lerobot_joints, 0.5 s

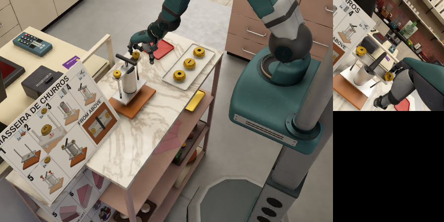R joints 1 38 123 -18 0, 563 9 215, 0 0 -100, 100 -2 0, 54, tips 15 0 124, 15 94 125, 6 44 74. Torso joints 938. Base. Camera -27 812 1135, 32 -53 -78, -86 -51 0
{"j1.pos": 0.7, "j2.pos": 38.0, "j3.pos": 123.1, "j4.pos": -18.3, "j5.pos": 0.3, "grip.pos": 56, "thumb_x.pos": 15.1, "thumb_y.pos": 0.2, "thumb_z.pos": 124.3, "index_x.pos": 14.9, "index_y.pos": 94.1, "index_z.pos": 125.0, "middle_x.pos": 5.8, "middle_y.pos": 43.6, "middle_z.pos": 74.1, "t1.pos": 937.6, "forward.pos": 0.0, "left.pos": 0.0, "turn_left.pos": 0.0}

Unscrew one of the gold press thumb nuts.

{"j1.pos": -1.1, "j2.pos": 36.3, "j3.pos": 126.9, "j4.pos": -20.4, "j5.pos": 0.5, "grip.pos": 55, "thumb_x.pos": 15.2, "thumb_y.pos": 0.3, "thumb_z.pos": 124.3, "index_x.pos": 14.8, "index_y.pos": 92.4, "index_z.pos": 125.6, "middle_x.pos": 5.8, "middle_y.pos": 43.6, "middle_z.pos": 74.2, "t1.pos": 937.6, "forward.pos": 0.0, "left.pos": 0.0, "turn_left.pos": 0.0}
